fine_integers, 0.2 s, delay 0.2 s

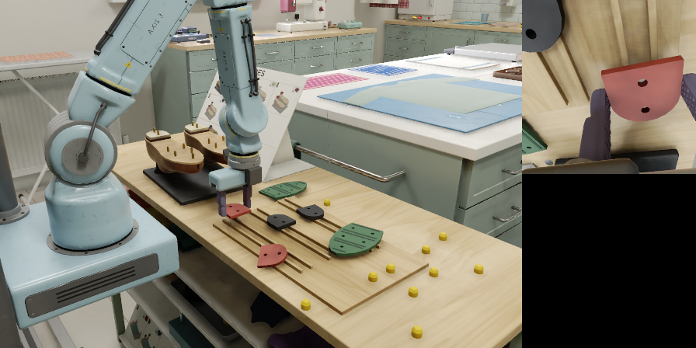R 373 -55 811, -1 0 -100, -100 -1 1, 52. Base. Camera -160 -842 1258, 55 75 -37, 80 -59 -1
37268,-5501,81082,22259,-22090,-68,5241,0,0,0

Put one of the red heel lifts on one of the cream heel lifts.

37545,-4732,83360,22263,-22086,-64,4312,0,13,0
